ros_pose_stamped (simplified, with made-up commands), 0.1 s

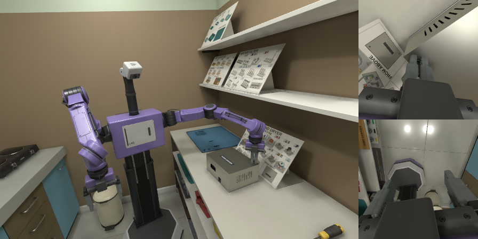R 500 -250 214, 0 0 -100, -1 -100 0, 94. L 562 530 136, 0 0 -100, -81 -58 0, 7. Base. Camera 1103 -207 682, -85 43 -30, 47 88 -8
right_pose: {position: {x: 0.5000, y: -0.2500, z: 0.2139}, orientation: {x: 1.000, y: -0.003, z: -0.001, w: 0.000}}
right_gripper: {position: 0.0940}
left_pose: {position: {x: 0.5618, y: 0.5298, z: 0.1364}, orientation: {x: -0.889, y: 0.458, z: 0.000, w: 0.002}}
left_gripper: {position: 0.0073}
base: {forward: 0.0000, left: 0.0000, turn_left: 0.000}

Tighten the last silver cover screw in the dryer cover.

right_pose: {position: {x: 0.5000, y: -0.2505, z: 0.2137}, orientation: {x: 1.000, y: -0.003, z: -0.001, w: 0.000}}
left_pose: {position: {x: 0.5619, y: 0.5278, z: 0.1362}, orientation: {x: -0.691, y: 0.723, z: 0.000, w: 0.001}}
left_gripper: {position: 0.0003}
base: {forward: 0.0000, left: 0.0000, turn_left: -0.001}
